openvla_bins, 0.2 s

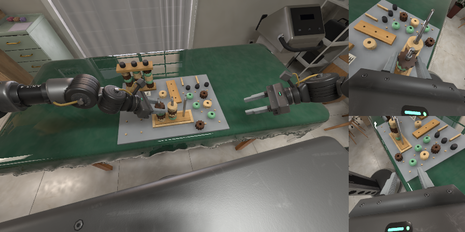R 306 -43 532, -75 22 63, 20 -83 52, 54. L -65 -41 579, 68 6 73, 45 75 -48, 45. Camera 599, 0 -54 -84

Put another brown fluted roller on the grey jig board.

128 128 128 128 128 128 126 128 120 116 128 128 128 99
